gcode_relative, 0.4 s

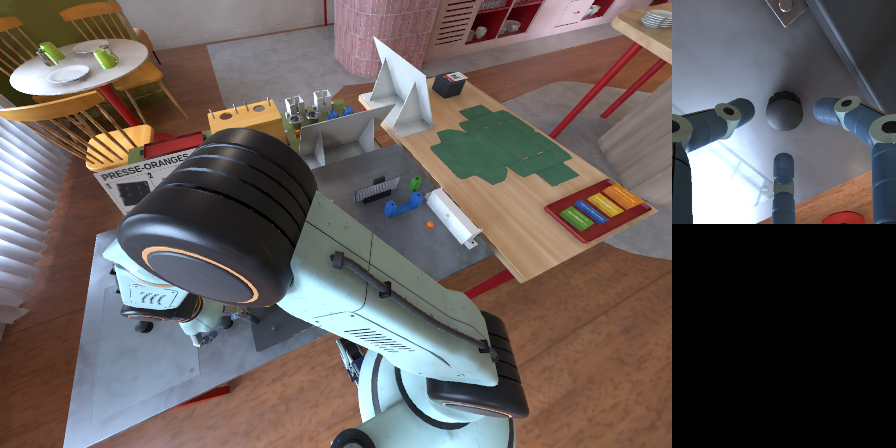R 252 430 845, 0 0 -100, -93 -37 0, 52, tips 0 -34 146, 29 17 147, -29 17 146. Base. Camera 38 183 1489, 49 -21 -85, -38 -92 0

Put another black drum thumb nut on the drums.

G91 G1 X1.7 Y-0.5 Z-19.3 A0.0 B0.0 C0.0 S51.6
